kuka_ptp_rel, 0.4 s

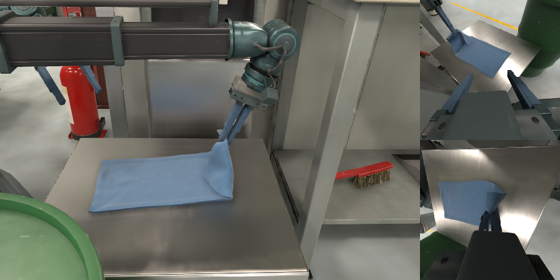R joints 39 167 172 2 -112 -85, 559 -575 529, -27 27 -93, 67 -63 -38, 5. L joints -39 7 14 43 -61 -63, 381 -275 596, 0 -76 -65, -100 0 0, 80. Torso joints 261. Camera 56 -971 909, 64 57 -52, 68 -74 3

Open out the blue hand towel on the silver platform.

R: PTP_REL {A1 0.20, A2 17.9, A3 17.8, A4 -0.02, A5 -0.06, A6 -4.68}
R: GRIP(6.2)
